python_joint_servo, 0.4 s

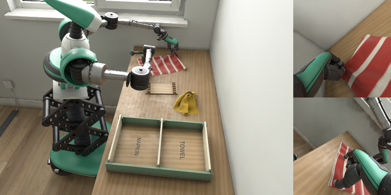R joints 97 28 -93 99 93 -48 -14, 479 73 48, 1 2 -100, 16 99 2, 52, tips 15 1 124, 15 93 126, 6 44 74, -10 40 66, -21 39 59. L joints 97 36 -97 57 94 -36 -4, 743 214 32, 11 -4 -99, -91 40 -12, 0, tips 16 -50 120, 21 -58 126, 5 -46 121, -13 -49 121, -27 -51 110. Torso joints 182. Base. Camera 96 -1254 975, 22 72 -66, 96 -28 0
right.servo_j([1.695, 0.496, -1.623, 1.721, 1.631, -0.839, -0.248])
right.gripper.move(0.052)
right.move_thumb(0.015, 0.001, 0.124)
right.move_index(0.015, 0.093, 0.126)
right.move_middle(0.006, 0.044, 0.074)
right.move_ring(-0.010, 0.040, 0.066)
right.move_little(-0.021, 0.039, 0.059)
left.servo_j([1.694, 0.627, -1.685, 0.999, 1.649, -0.636, -0.070])
left.gripper.move(0.000)
left.move_thumb(0.016, -0.050, 0.120)
left.move_index(0.021, -0.058, 0.126)
left.move_middle(0.005, -0.046, 0.121)
left.move_ring(-0.013, -0.049, 0.121)
left.move_little(-0.027, -0.051, 0.110)
torso.move(0.182)
base.move(0.000, 0.000, 0.000)

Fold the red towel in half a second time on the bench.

right.servo_j([1.751, 0.546, -1.660, 1.799, 1.441, -0.797, 0.122])
right.move_thumb(0.015, 0.002, 0.124)
right.move_index(0.015, 0.092, 0.125)
right.move_little(-0.021, 0.039, 0.058)
left.servo_j([1.695, 0.628, -1.685, 1.000, 1.648, -0.636, -0.069])
left.move_thumb(0.020, -0.078, 0.102)
left.move_index(0.019, -0.032, 0.114)
left.move_middle(0.005, -0.044, 0.120)
